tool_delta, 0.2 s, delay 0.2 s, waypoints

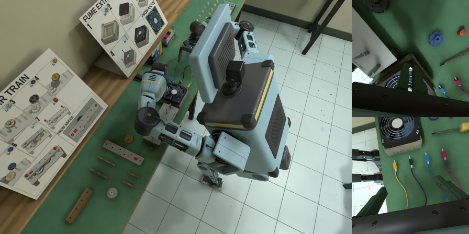R 74 988 918, -23 86 -45, -90 -1 44, 110. L -79 1015 708, 0 100 0, -26 0 96, 8. Base. Camera 1892, 0 88 48, 100 0 0

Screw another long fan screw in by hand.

R500500500500500500500 L500500500500500554498 B500500500
